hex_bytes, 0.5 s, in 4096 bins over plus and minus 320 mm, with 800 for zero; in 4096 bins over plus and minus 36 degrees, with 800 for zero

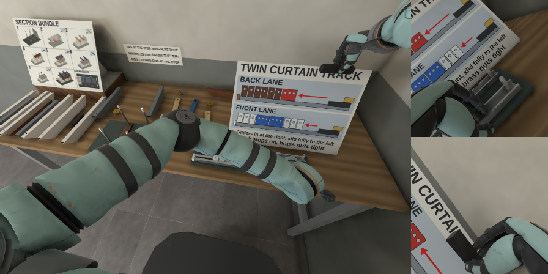R 363 237 429, 13 97 19, 11 -21 97, 11, tips 12 27 105, 18 51 105, 3 51 105. L 267 518 246, 15 99 5, -27 9 -96, 15, tips 12 -26 104, 18 -53 106, 3 -53 106. Base. Head 12 46. Camera 548, -2 78 62, 100 2 0

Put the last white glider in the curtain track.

7FE800801800800800FFF8077FF8008008008008047FA7FE80D7F67C6800800800D14800800800800800800800800800800800800800800
